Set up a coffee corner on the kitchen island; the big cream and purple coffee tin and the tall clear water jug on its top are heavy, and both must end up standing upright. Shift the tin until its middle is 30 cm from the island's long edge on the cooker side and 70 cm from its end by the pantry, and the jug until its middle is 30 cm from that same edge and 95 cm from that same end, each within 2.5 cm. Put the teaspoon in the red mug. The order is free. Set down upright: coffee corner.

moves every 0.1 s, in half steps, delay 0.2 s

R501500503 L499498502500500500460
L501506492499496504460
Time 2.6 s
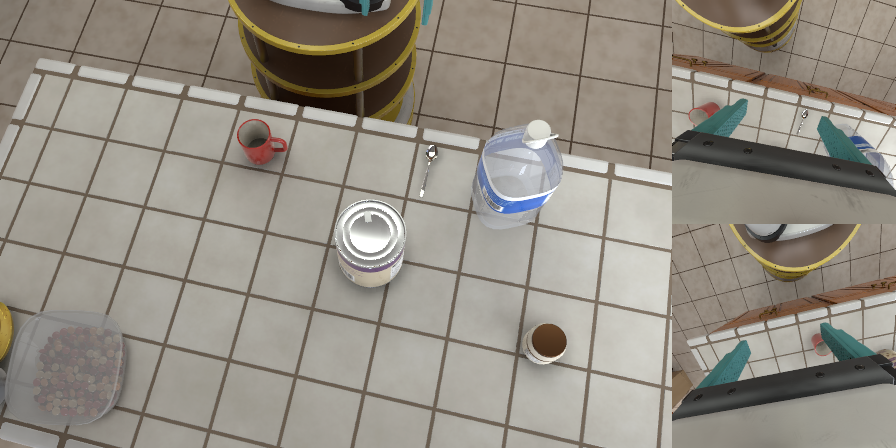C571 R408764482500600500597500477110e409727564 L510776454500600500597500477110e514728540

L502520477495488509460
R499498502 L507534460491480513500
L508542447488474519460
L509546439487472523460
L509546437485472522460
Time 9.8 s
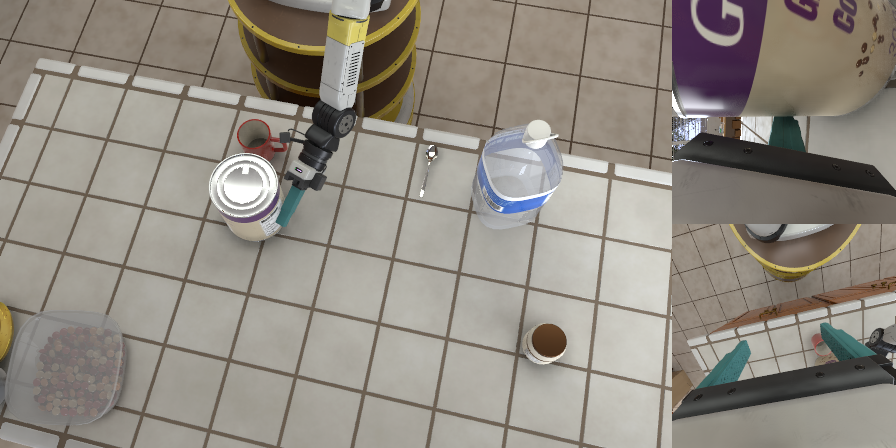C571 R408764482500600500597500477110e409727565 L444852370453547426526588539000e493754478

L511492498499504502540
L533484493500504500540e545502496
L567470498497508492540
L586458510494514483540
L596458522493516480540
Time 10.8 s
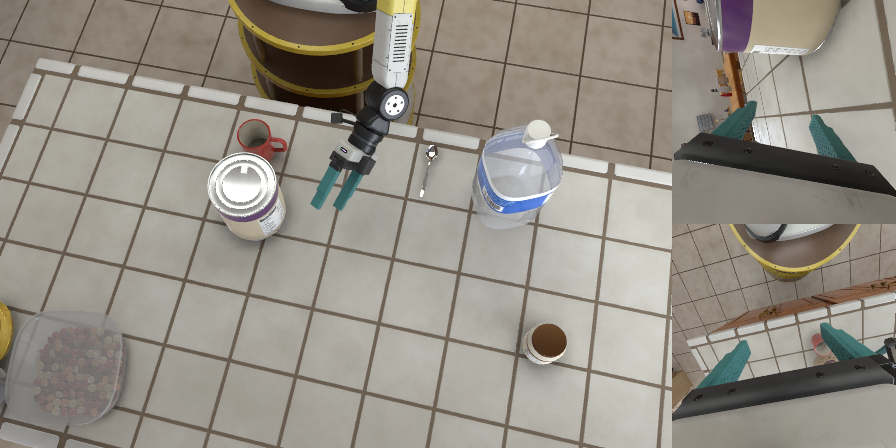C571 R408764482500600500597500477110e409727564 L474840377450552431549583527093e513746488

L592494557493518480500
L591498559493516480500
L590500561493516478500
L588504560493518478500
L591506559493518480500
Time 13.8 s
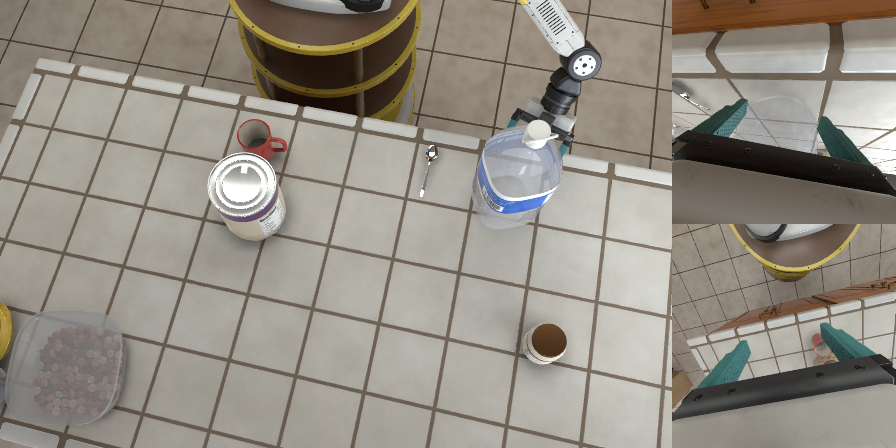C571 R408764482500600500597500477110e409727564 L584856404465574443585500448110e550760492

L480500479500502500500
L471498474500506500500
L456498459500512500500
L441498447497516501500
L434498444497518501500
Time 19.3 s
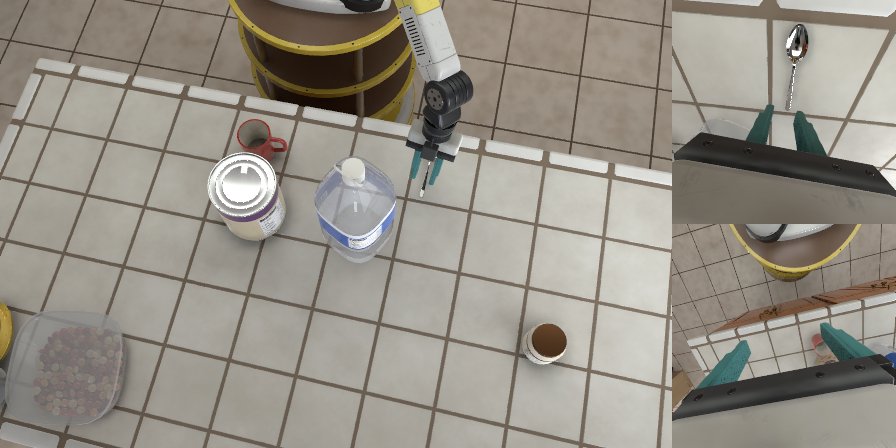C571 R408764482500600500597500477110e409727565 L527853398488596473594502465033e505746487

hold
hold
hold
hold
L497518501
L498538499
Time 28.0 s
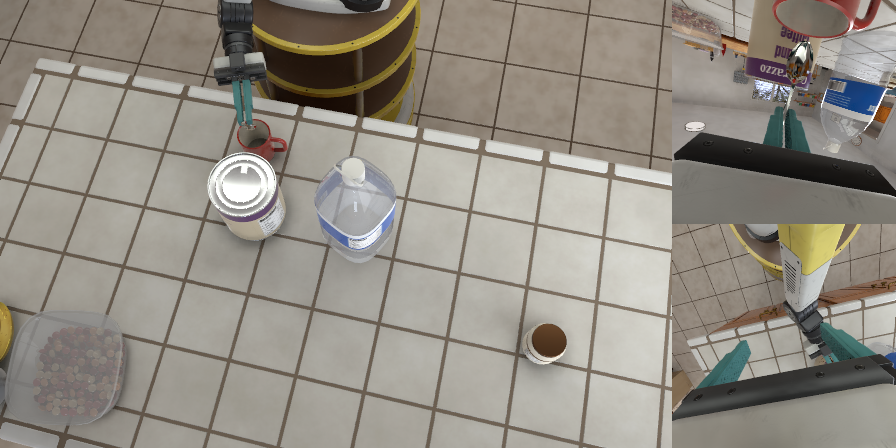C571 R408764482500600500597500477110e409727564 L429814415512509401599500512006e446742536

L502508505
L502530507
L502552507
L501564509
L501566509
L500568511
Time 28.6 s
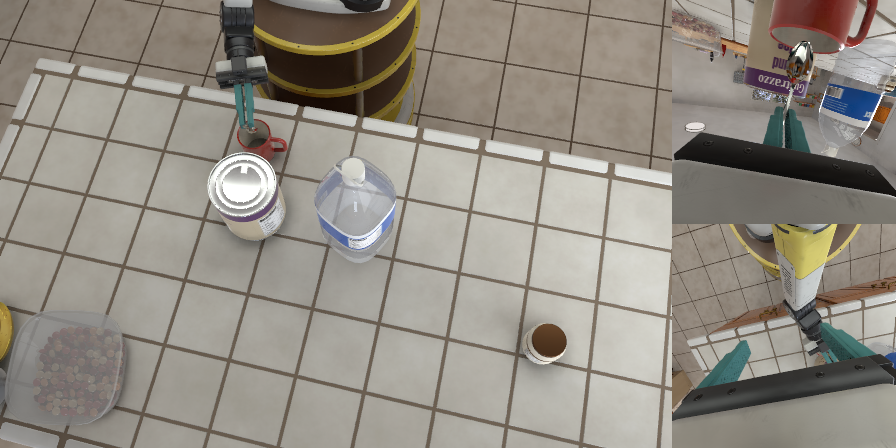C571 R408764482500600500597500477110e409727564 L429820416512509401599500512006e441746535

L503560510
L503542508
L502526505
hold
hold
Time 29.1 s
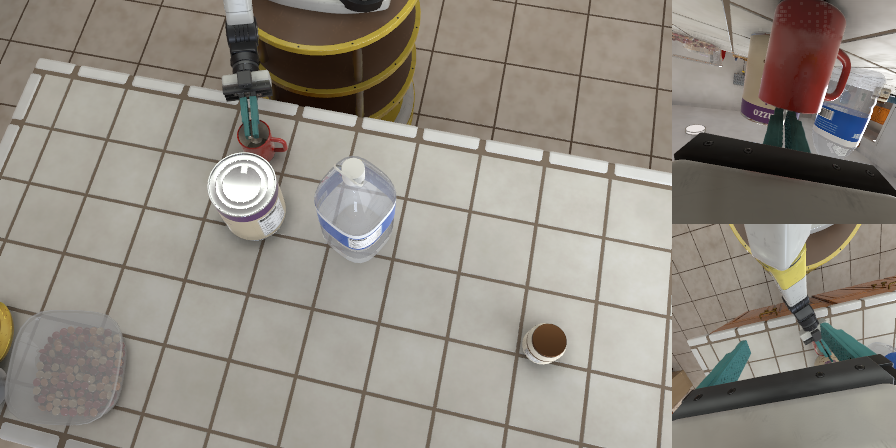C571 R408764482500600500597500477110e409727564 L429837418512508401599500512006e430756531

L504498501
hold
L504498501500500500515
L502498501500500500512
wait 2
L503498503
hold
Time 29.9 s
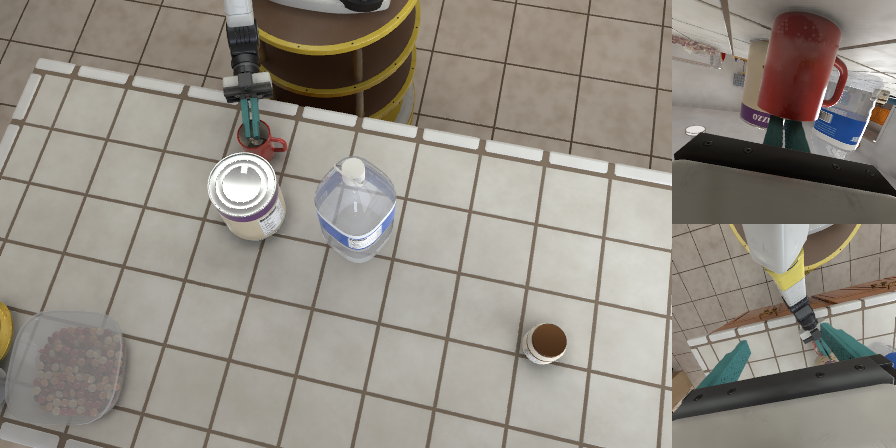C571 R408764482500600500597500477110e409727564 L429838418512509401599500512006e429757531

L501490509
L500474523
L498456538506502502500
L495440547516506502500
L496430550525510503500
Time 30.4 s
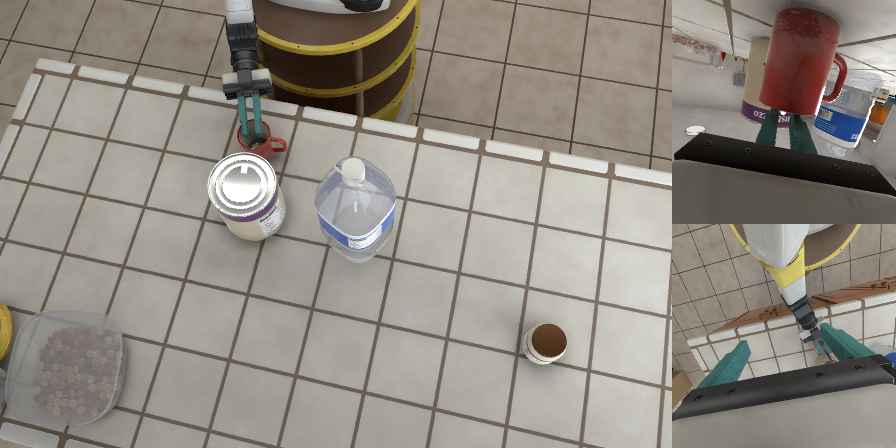C571 R408764482500600500597500477110e409727564 L428836421512509401599500512018e431755533

L496424544528512504500
L496426533526510504500
L498436523523508502500
L499456515515506501500
L500478506506502502500
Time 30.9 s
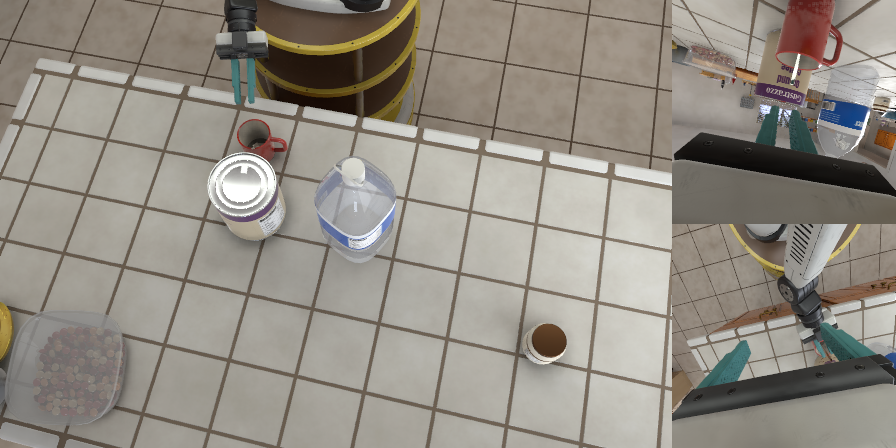C571 R408764482500600500597500477110e409727564 L426818432503530405600502504018e465732541

L499494504
L501498503500500500500
hold
hold
hold
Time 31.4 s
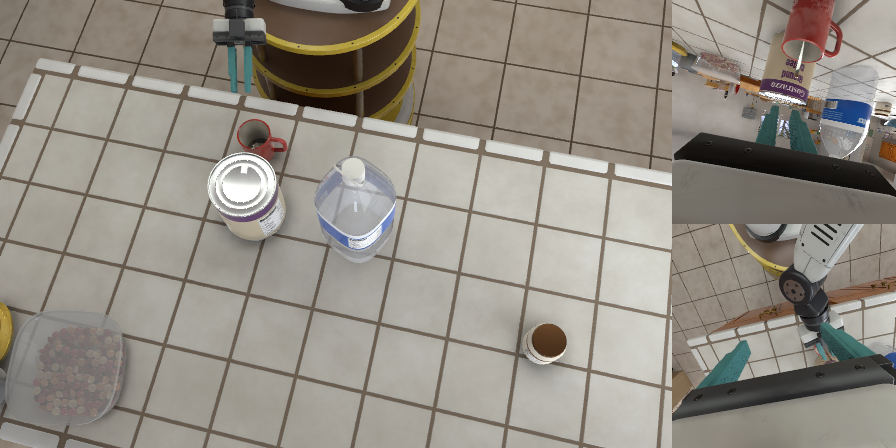C571 R408764482500600500597500477110e409727564 L426812434500537407600503501018e476729541

hold
hold
hold
hold
hold
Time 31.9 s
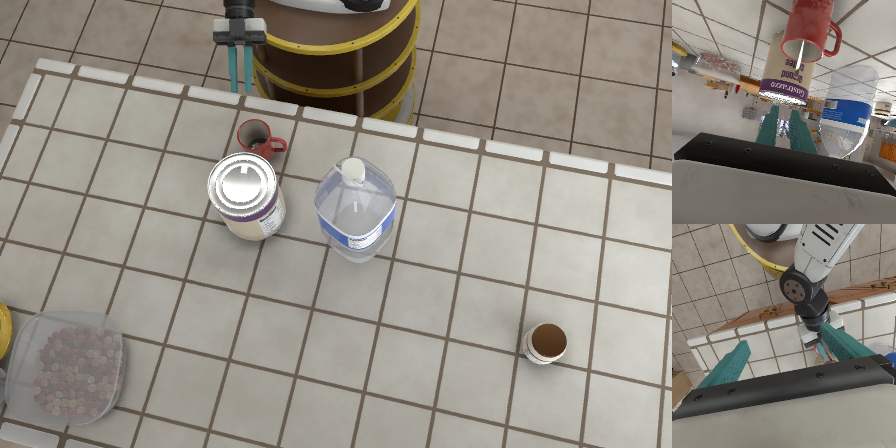C571 R408764482500600500597500477110e409727564 L426812434500537407600502501018e476729541

hold
hold
hold
hold
hold
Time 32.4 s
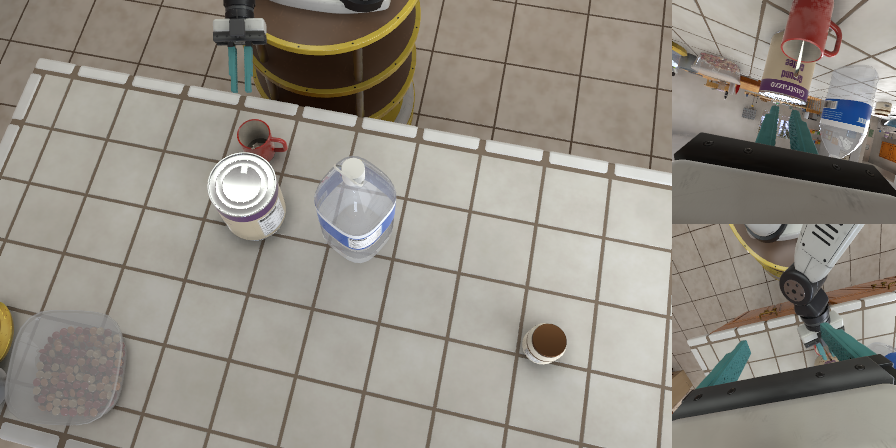C571 R408764482500600500597500477110e409727564 L426812434500537407600502501018e476729541

done
